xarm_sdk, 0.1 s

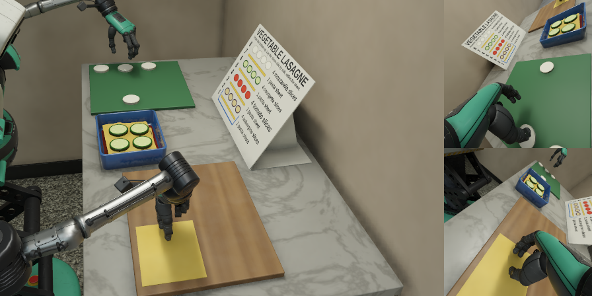R 463 -339 44, -2 -17 -99, 8 98 -17, 27, tips 15 25 125, 24 68 125, 6 68 125, -10 41 66, -21 39 60. L 483 494 103, 0 -1 -100, -70 71 -1, 63, tips 15 -8 124, 24 -86 126, 6 -85 125, -10 -40 66, -22 -39 59. Base. Camera 317 -1045 771, 28 77 -57, 95 -30 6
right.set_servo_cartesian([463.3, -339.5, 43.6, -170.2, -0.1, 175.2])
right.set_gripper_position(243)
right.move_thumb(15.1, 25.5, 124.6)
right.move_index(23.6, 67.9, 125.4)
right.move_middle(6.3, 68.0, 125.4)
right.move_ring(-9.9, 40.7, 65.7)
right.move_little(-21.3, 39.4, 59.7)
left.set_servo_cartesian([482.5, 494.1, 102.5, -179.5, -0.4, -135.3])
left.set_gripper_position(557)
left.move_thumb(15.2, -7.8, 124.3)
left.move_index(23.8, -86.1, 125.6)
left.move_middle(6.1, -85.4, 124.9)
left.move_ring(-9.6, -40.0, 65.7)
left.move_little(-21.6, -39.2, 59.2)
base.move(0.0, 0.0, 0.0)

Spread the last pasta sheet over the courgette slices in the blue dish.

right.set_servo_cartesian([463.4, -338.7, 42.8, -170.2, -0.1, 175.2])
right.set_gripper_position(239)
right.move_thumb(15.3, 25.6, 124.7)
right.move_index(24.1, 67.7, 125.4)
right.move_middle(6.0, 67.7, 125.4)
right.move_ring(-9.9, 40.7, 65.5)
right.move_little(-21.1, 39.4, 59.3)
left.set_servo_cartesian([490.3, 530.4, 102.1, -179.9, 0.2, -134.8])
left.set_gripper_position(560)
left.move_thumb(15.3, -7.6, 124.3)
left.move_index(23.7, -86.2, 125.6)
left.move_middle(6.0, -85.2, 125.0)
left.move_ring(-9.6, -39.9, 65.7)
left.move_little(-21.5, -39.2, 59.0)
base.move(0.1, 0.0, 0.0)
